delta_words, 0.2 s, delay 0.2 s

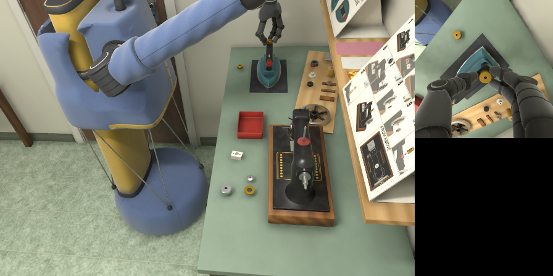R 202 866 1494, 0 100 0, 81 0 59, 23, tips 0 -24 176, 15 21 178, -15 22 178. Base. Camera 1801, -7 70 71, 100 9 0

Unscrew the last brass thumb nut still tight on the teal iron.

R right 1 near 1 ccw 43 close 23t500534484i500475489m500472489 B500500500
